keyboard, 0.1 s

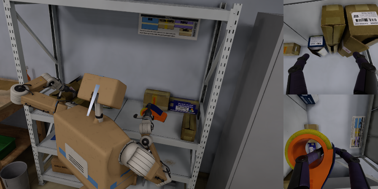R 99 669 1208, 11 -5 99, 5 -100 -5, 20, tips 0 -22 145, 0 14 146. L -505 716 1453, 21 62 75, -97 1 26, 121, tips 0 70 146, 0 -68 147. Base. Camera 976, 3 43 90, 100 -7 0

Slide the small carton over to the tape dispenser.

R> w1 x15 L> w1 B -1 0 0.2
